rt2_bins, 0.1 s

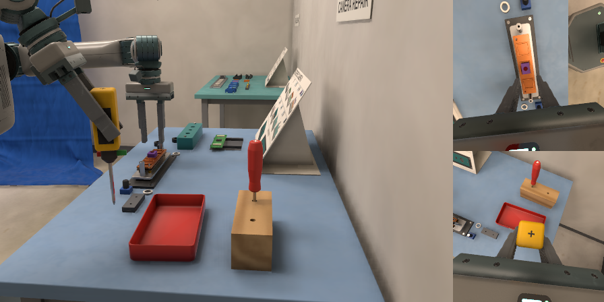R 552 -502 232, 52 4 -85, 8 -100 0, 42. L 577 -63 93, 0 1 -100, -98 19 0, 40. Camera 695 -1205 402, 8 95 -30, 100 -9 0

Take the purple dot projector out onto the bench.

0 128 128 128 128 128 128 191 128 125 128 128 128 128 176
